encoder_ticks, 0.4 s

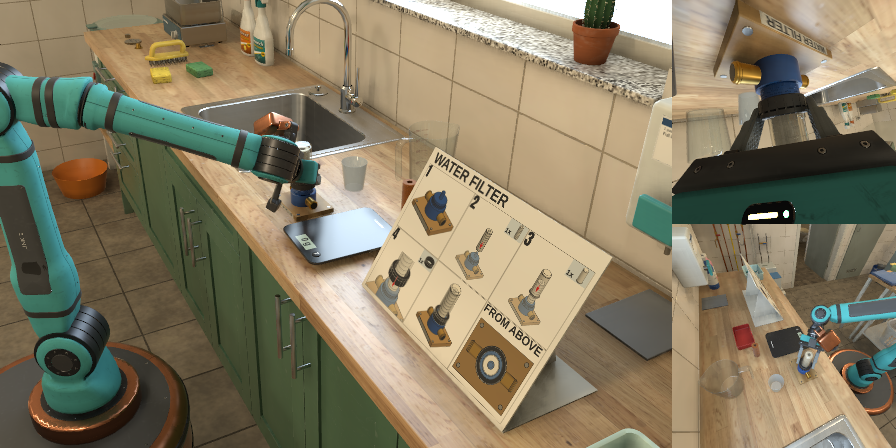R joints 32 -9 116 59 69 -97, 609 -137 72, 59 56 -57, -69 72 0, 58. Base. Camera -83 -1381 771, 46 73 -50, 85 -53 0
2416,1949,3373,2715,2828,940,58,0,0,2048

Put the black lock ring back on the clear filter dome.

2385,1893,3420,2714,2648,1078,48,0,0,2048
